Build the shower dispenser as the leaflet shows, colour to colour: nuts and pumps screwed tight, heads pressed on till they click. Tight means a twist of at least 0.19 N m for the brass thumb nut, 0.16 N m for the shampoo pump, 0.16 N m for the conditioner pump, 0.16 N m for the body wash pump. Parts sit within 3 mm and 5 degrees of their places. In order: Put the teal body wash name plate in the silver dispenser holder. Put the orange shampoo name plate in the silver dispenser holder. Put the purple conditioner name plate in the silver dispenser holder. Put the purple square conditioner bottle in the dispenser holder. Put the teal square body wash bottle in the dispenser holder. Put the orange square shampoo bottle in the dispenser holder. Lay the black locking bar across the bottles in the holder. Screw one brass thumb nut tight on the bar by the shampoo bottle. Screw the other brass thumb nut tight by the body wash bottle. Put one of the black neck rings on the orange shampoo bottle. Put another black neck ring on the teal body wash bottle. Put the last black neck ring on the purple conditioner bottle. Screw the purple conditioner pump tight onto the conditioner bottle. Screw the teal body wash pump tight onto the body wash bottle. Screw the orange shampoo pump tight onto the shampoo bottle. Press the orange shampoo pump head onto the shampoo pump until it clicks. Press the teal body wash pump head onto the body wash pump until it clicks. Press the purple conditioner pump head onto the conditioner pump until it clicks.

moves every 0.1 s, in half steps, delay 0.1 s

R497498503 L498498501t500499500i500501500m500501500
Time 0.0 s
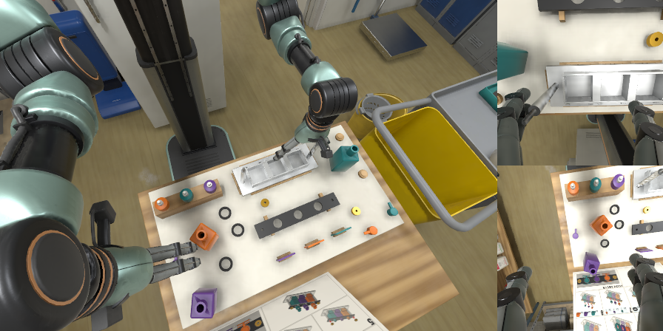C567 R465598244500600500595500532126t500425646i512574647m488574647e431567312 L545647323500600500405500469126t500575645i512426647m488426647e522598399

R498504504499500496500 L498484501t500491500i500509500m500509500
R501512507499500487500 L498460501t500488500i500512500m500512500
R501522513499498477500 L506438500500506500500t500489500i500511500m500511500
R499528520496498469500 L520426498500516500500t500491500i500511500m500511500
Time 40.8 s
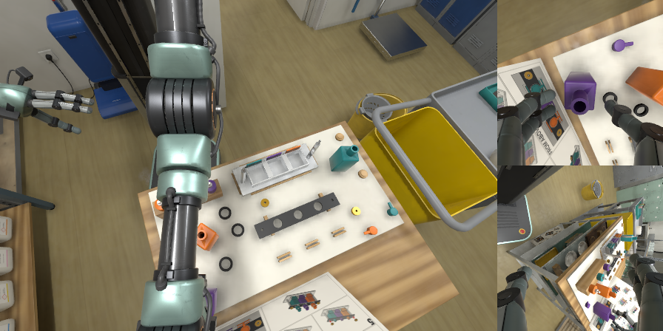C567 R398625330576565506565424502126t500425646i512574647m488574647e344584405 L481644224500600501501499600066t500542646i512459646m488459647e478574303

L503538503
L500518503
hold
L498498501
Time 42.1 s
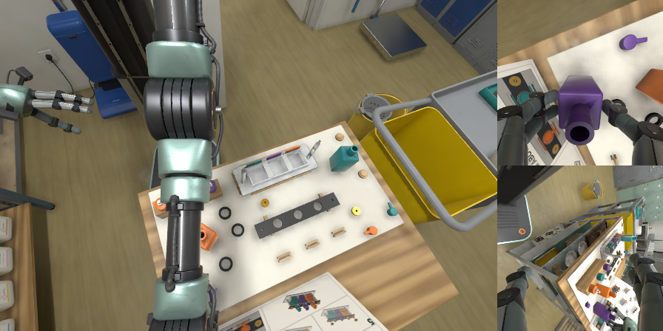C567 R399625330575565506565424502126t500425646i512574647m488574647e344584405 L482651225500600500502500600053t500536646i512465647m488465647e478573302

Lt500494500i500505500m500505500
Lt500499500i500500501m500505500
Lt500490498i500507499m500507499
Lt500479493i500515496m500514496
Lt500471489i500522493m500521494
L501494504
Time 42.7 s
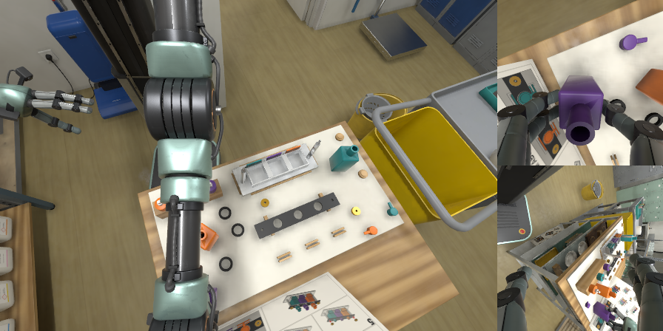C567 R399625330575565506565424502126t500425646i512574647m488574647e344584405 L482651225500600500502500600044t500531645i512469647m488469647e478573302

L509478513500498500500t500472490i500523494m500522494
L518462527499496498500
L531462550497494497500
L541468568497492497500
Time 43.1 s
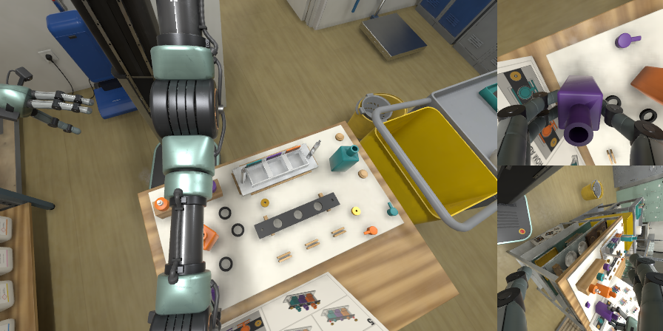C567 R398625330576565506565424502126t500425646i512574647m488574647e344584405 L484646228500600499500501600044t500530645i512469647m488469647e480581310

L540478566500492497500
L531486550502494499500
L517494525
hold
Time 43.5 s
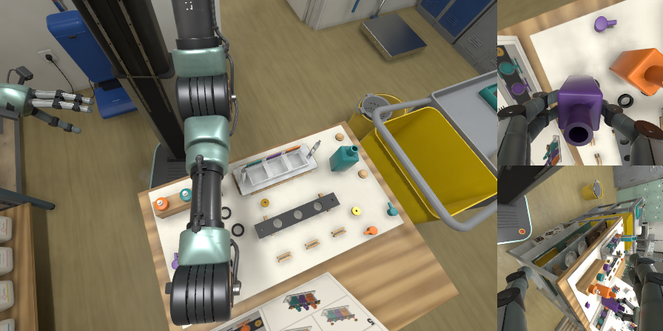C567 R399625330575565506565424502126t500425646i512574647m488574647e344584405 L492642240502600498495502600044t500530645i512469647m488469647e485588320

L498498501
hold
hold
B494498508
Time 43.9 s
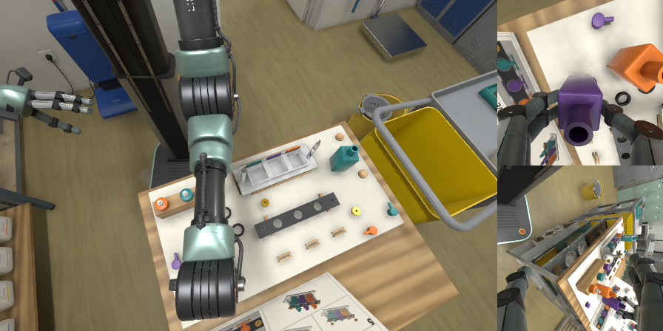C567 R399625330576565506565424502126t500425646i512574647m488574647e344584405 L492642240502600499495501600044t500530645i512469647m488469647e485588320

B482494524
B471490540
B466488546
L496490514 B470490539
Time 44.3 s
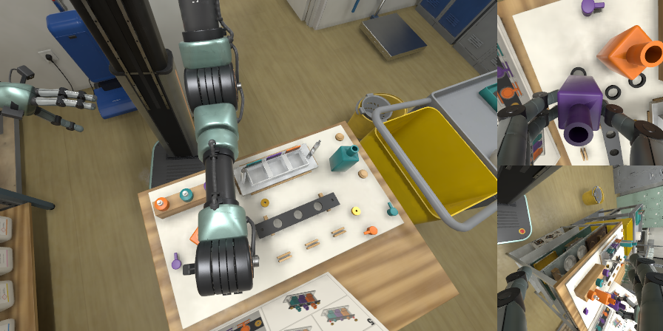C567 R400625336575565513565424507126t500425646i512574647m488574647e337584409 L500643254502600500487500599044t500530645i512469647m488469647e486588338

L497494503499500498500 B482494523
hold
hold
hold
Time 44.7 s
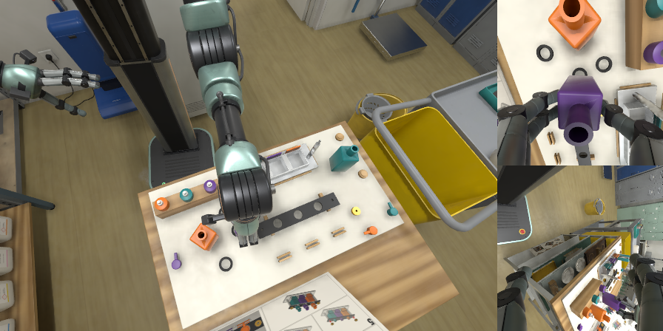C567 R398625345574565516564424511126t500425646i512574647m488574647e334585409 L504641269503600498481502598044t500530645i512469647m488469647e486588345

hold
hold
hold
L496494511
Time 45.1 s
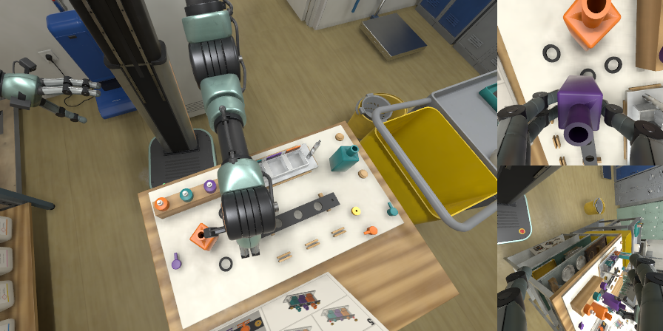C567 R400625342574565517565424511126t500425646i512574647m488574647e334584410 L505642266502600499481501598044t500530645i512469647m488469647e486588345

hold
hold
R502500496 L503500500
L511496525500498500500
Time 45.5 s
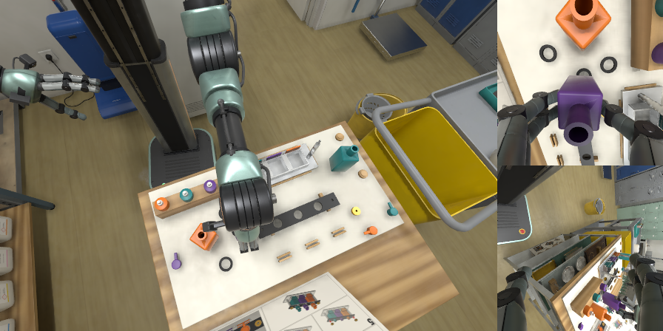C567 R399625342574565517564424511126t500425646i512574647m488574647e335584409 L504642267503600499481501598044t500530645i512469647m488469647e486588345

L521490551499494498500
L532486576497492497500
L541486592497490497500
L545486596499488496500
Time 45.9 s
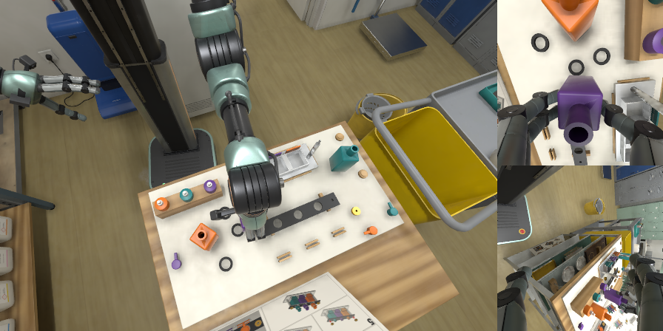C567 R399625343574565517564424511126t500425646i512574647m488574647e334584410 L509641276504600498478502597044t500530645i512469647m488469647e490592354

L545488594499488496500
L545488594497490497500
L544486595497490497500
L545486596499488496500
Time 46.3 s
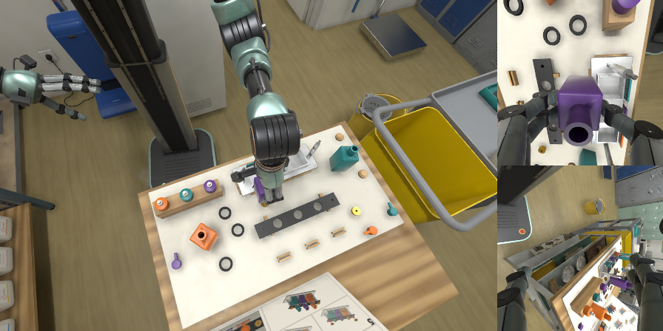C567 R399625342574565517564424511126t500425646i512574647m488574647e334584409 L520638298507600496469506595044t500530645i512469647m488469647e507592381

R498498504 L541488592500488497500
L530492570499492498500
L517498544
L507500520500498500500
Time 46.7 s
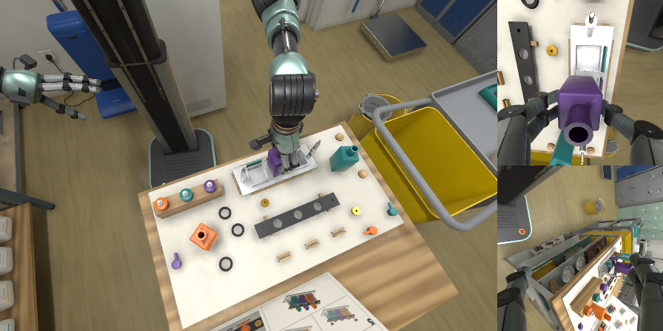C567 R399625343574565517564424511126t500425646i512574647m488574647e334584409 L528636315510599496463508592044t500530645i512469647m488469647e522582397

hold
hold
hold
L500508503499502498500t500474491i500523493m500523493
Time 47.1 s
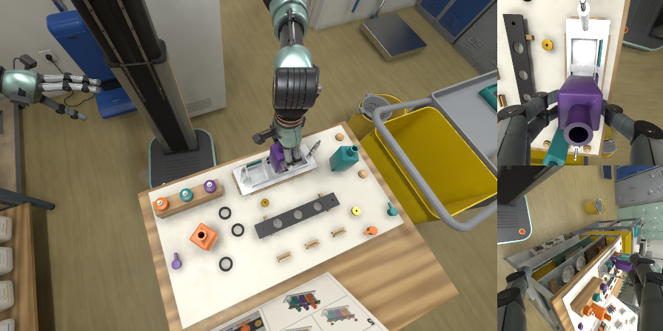C567 R399625343574565517564424511126t500425646i512574647m488574647e334584409 L529636316510599496462507592044t500530645i512469647m488469647e523581398

L501516504496502498500
L500514503
L500508503499500498500
L500510500
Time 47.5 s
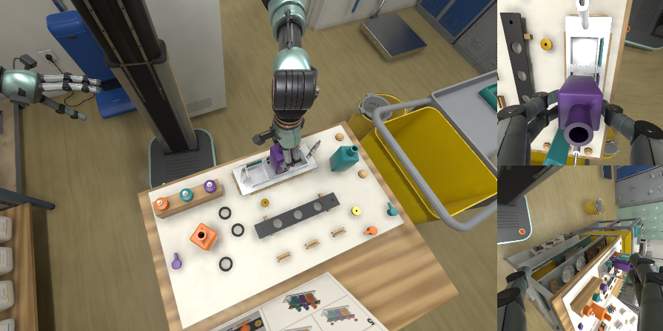C567 R399625343574565517565424511126t500425646i512574647m488574647e334584409 L529639317510599494463509592044t500530645i512469647m488470646e522581399

L497512500
L491506502
L487500506
L490502506
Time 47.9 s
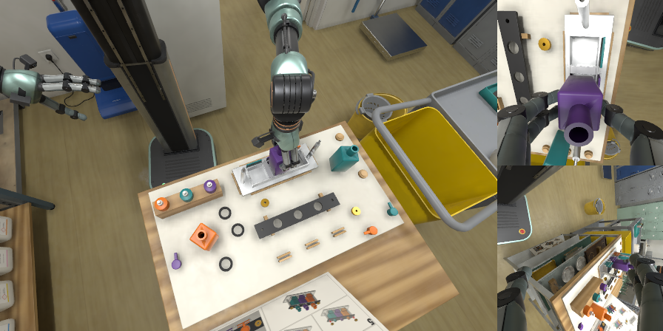C567 R399625343574565517565424511126t500425646i512574647m488574647e334584409 L529641316511599494463509592044t500530645i512469647m488470646e520583399

L494506502
L500510500
L503516500501500504500
L506518498502500509500
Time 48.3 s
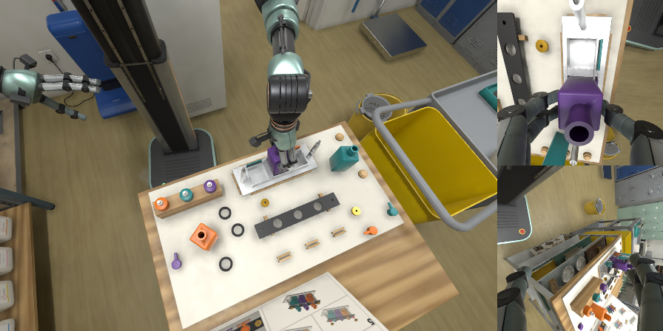C567 R399625343574565517564424511126t500425646i512574647m488574647e334584409 L528643317511599494463510592044t500530645i512469647m488470646e519584400

L510516496505500512500
L510514496505500512500
L507512496504500510500
hold
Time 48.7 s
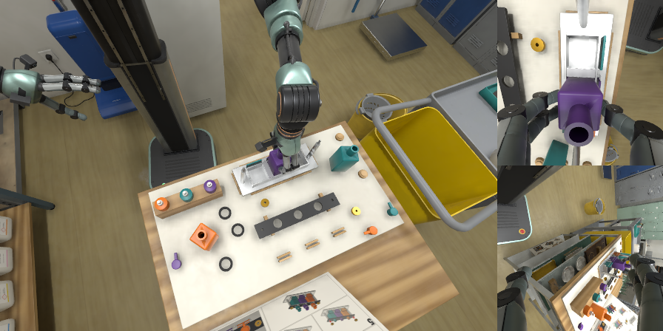C567 R399625343574565517565424511126t500425646i512574647m488574647e334584409 L530647316503600497462503593044t500530645i512469646m488470646e519584396

L500500500
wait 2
Lt500480494i500518495m500517495
Lt500493499i500506499m500506499
Lt500501500i500499500m500499500
Lt500502500i500498500m500498500
Lt500503500i500497500m500497500
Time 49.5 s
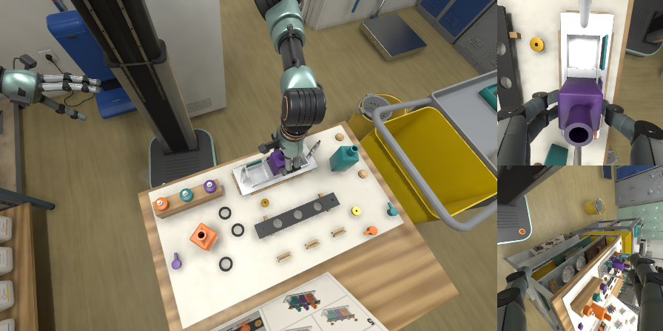C567 R399625343574565517564424511126t500425646i512574647m488574647e334584409 L531648316501600498462502593048t500533645i512467647m488467647e520584396

Lt500504500i500496500m500496500
Lt500510500i500491500m500491500
Lt500508500i500493500m500493500
hold
hold
